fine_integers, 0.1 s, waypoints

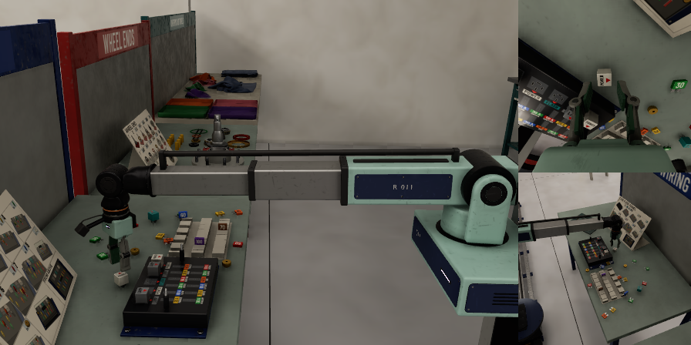R 922 -76 924, 0 0 -100, 70 -72 0, 42. Base. Camera 556 1092 1578, 0 -95 -32, -100 -1 2
92166,-7561,92442,29110,11792,53,4183,0,0,0

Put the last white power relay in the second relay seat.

92186,-7563,91110,29072,11870,62,4184,-4,-10,0
